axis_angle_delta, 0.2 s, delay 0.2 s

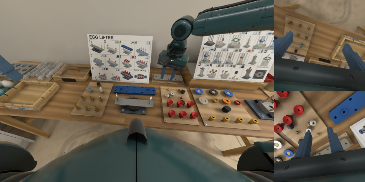R 456 -150 158, 0 0 -100, 49 87 0, 34. L 294 376 304, 0 0 -100, 0 100 0, 110. Base. Head 0 49. Camera 107 0 456, 66 0 -75, 0 -100 0

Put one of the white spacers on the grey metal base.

right position: 1.5 -5.9 -7.4; rotation: 0.00 -0.02 -1.00 10.3
left position: 0.0 0.0 0.0
